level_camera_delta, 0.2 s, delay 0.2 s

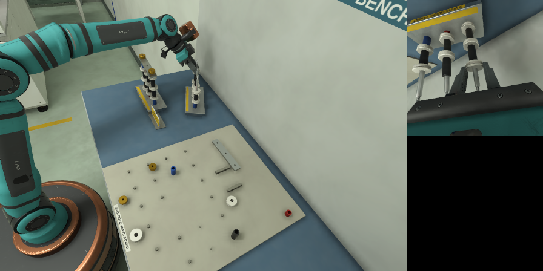R 21 557 882, 62 78 3, -5 0 100, 34. Base. Camera 701, 7 75 65, 100 -10 0

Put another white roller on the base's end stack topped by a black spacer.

R500502499500500500515 B500500500
